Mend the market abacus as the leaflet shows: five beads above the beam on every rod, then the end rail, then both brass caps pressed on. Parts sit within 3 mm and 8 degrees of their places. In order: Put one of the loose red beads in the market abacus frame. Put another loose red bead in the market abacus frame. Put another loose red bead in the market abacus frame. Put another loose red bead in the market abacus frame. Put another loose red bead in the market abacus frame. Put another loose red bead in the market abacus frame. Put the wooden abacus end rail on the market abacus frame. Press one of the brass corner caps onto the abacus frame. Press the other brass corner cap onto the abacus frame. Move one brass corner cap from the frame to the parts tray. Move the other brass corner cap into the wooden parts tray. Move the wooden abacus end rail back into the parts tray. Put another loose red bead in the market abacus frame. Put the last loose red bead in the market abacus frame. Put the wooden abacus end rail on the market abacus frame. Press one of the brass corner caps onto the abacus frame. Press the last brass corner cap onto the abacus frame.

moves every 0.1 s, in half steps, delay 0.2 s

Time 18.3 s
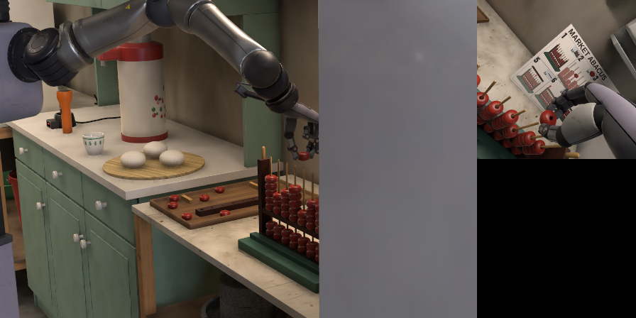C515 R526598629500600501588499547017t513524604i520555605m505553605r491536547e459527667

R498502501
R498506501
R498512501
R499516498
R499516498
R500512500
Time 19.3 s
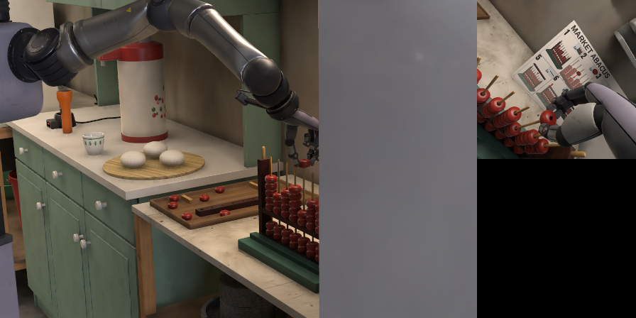C515 R526601629500600501588499547017t513524604i520555605m505553605r491536547e459528665

R498502501
R499504503
R499510503
R499514503
R499516503
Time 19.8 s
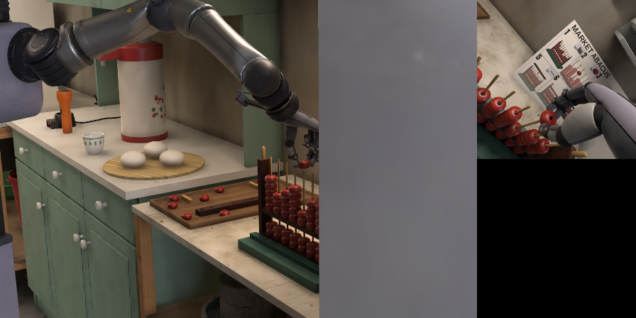C515 R526602629500600501588499547017t513524604i520555605m505553605r491536547e459529665

R499518503i499492497m500498499r500501500
R501518502e501508488
R500518500
R501516502
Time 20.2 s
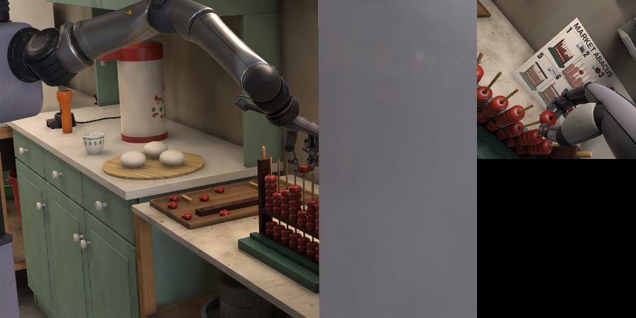C515 R526604629500600501588499547017t513524604i520555605m505553605r491536547e460530665

R498512501
R499508503
hold
hold
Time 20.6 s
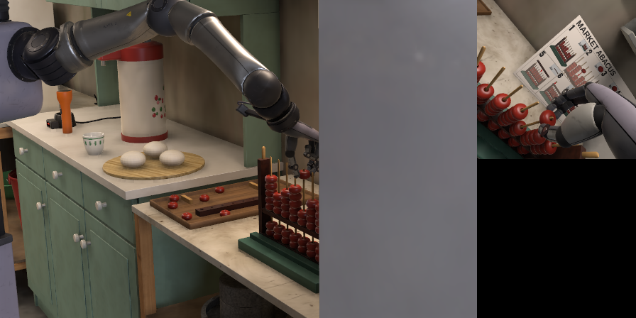C515 R526607629500600501588499547017t514524604i520554605m505553605r491537547e460531663

hold
Rt501508498i499494499m500499500
Rt500503500i500498500
Rt500499500i500501500m500501500
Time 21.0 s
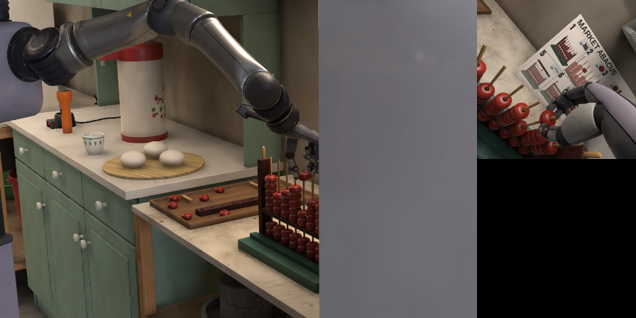C515 R526607629500600501588499547017t514524604i520554605m505553605r491537547e460531663

Rt500498500i500502500m500502500
R498498501t500497500i500504500m500504500
Rt500496500i500504500m500505500
R498498501t500492500i500508500m500510500r500499504
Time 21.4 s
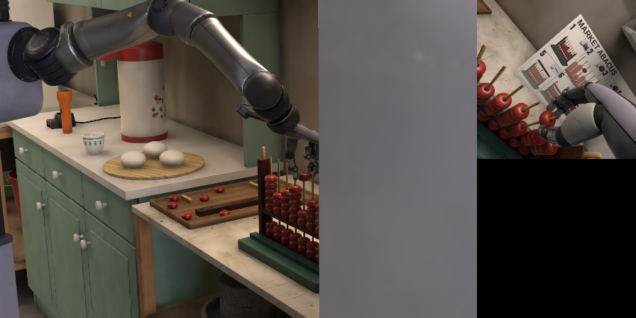C515 R526608629500600501588499547021t513521605i521556605m505554605r491537547e460531663

Rr500497505
Rr500498505
Ri499502500r500499504
Rt499499500r500500504
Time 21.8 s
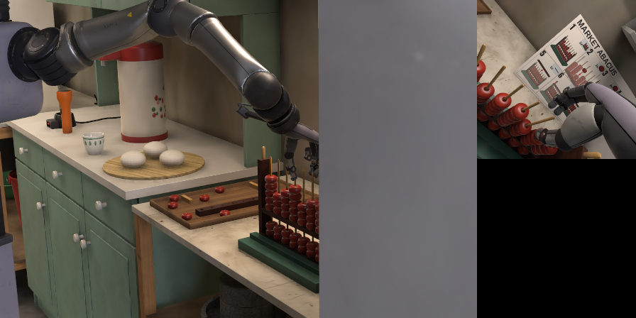C515 R526607629500600501588499547035t513515605i521563605m505563605r491535550e460531663

hold
Ri500501500
hold
hold
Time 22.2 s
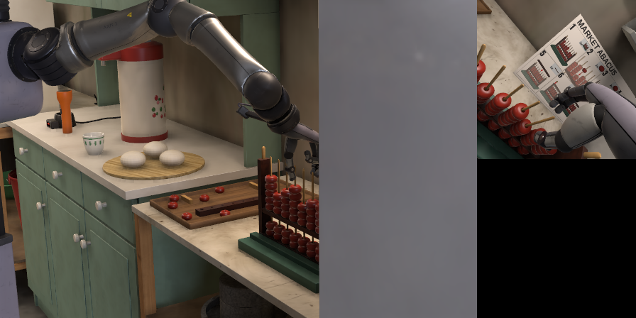C515 R526608629500600501588499547039t513513605i520565605m505565605r491534555e460531663

R498490501
R498480501
R498462501
R498446501
R496430509
R491420521
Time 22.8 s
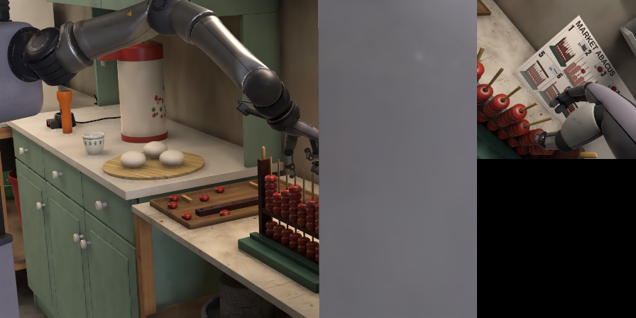C515 R526605629500600501588499547040t512513605i520566605m505565605r491534555e460530664

R476432549
R463450576500498500500e478434569
R453470600500494500500
R446484612500488500500
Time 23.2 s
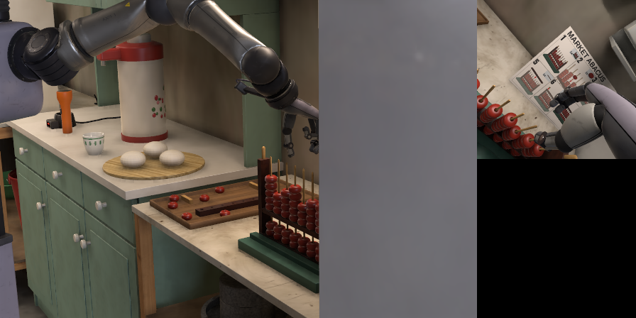C515 R525595631501600501588499547040t512513605i520566605m505565605r491534555e458524669

R444496616501484502500
R443502614501482502500
R445506613501482502500
R446508615501482502500
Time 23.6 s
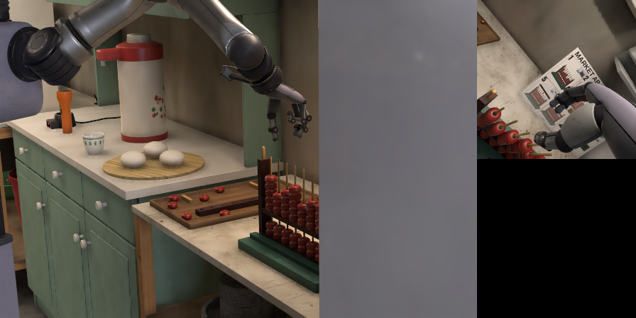C515 R518591647501600500586499551040t512513605i520566605m505565605r491534555e454514682

R444514616498482501500e459468560
R445518618500482500500
R444524616500480500500
R444528616501480502500
